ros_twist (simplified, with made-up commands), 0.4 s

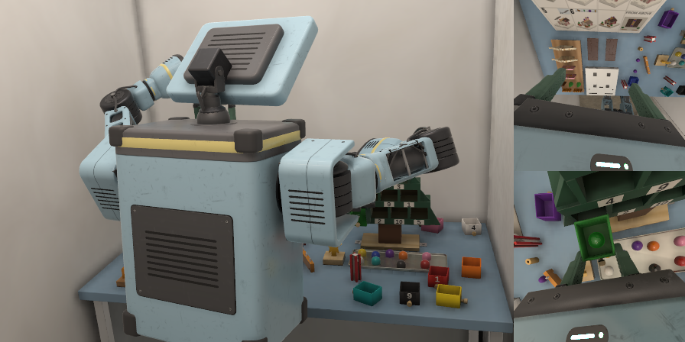R 545 -136 122, 42 9 -90, 20 -98 0, 49. L 480 296 414, 0 0 -100, 0 -100 0, 110. Base. Camera -971 -631 765, 84 46 -28, 46 -89 -8

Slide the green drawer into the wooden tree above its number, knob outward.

right_twist: {linear: {x: 0.016, y: 0.005, z: 0.002}, angular: {x: 0.01, y: -0.03, z: 0.00}}
right_gripper: {position: 0.045}
left_twist: {linear: {x: 0.000, y: 0.000, z: 0.000}, angular: {x: 0.00, y: 0.00, z: 0.00}}
left_gripper: {position: 0.110}
cmd_vel: {linear: {x: 0.000, y: 0.000}, angular: {z: 0.000}}
